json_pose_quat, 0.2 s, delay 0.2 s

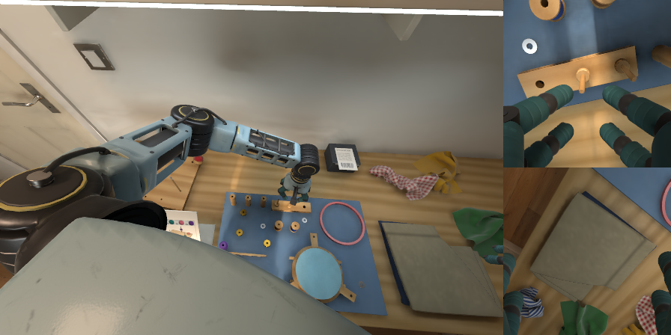R 378 -441 322, 0 0 -100, 50 87 1, 112, tips 19 -66 131, 19 66 131, -19 66 131, -19 -66 131. L 444 43 105, 0 0 -100, -17 99 0, 23, tips 18 20 131, 19 -19 131, -19 -20 131, -19 19 131. Base. Head 29 57. Camera 115 31 750, 47 26 -84, 48 -88 0
{"right": {"position": [0.378, -0.441, 0.322], "rotation": [0.001, 0.257, 0.966, 0.002], "gripper": 0.112, "thumb": [0.019, -0.066, 0.131], "index": [0.019, 0.066, 0.131], "middle": [-0.019, 0.066, 0.131], "ring": [-0.019, -0.066, 0.131]}, "left": {"position": [0.444, 0.043, 0.105], "rotation": [0.000, 0.086, -0.996, 0.002], "gripper": 0.023, "thumb": [0.018, 0.020, 0.131], "index": [0.019, -0.019, 0.131], "middle": [-0.019, -0.020, 0.131], "ring": [-0.019, 0.019, 0.131]}, "base": [0.000, 0.000, 0.000], "head": [0.500, 1.000]}

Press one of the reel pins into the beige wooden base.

{"left": {"position": [0.450, 0.035, 0.101], "rotation": [0.002, -0.076, -0.997, 0.000], "gripper": 0.021, "thumb": [0.018, 0.019, 0.131], "middle": [-0.019, -0.019, 0.131]}, "head": [0.499, 0.998]}
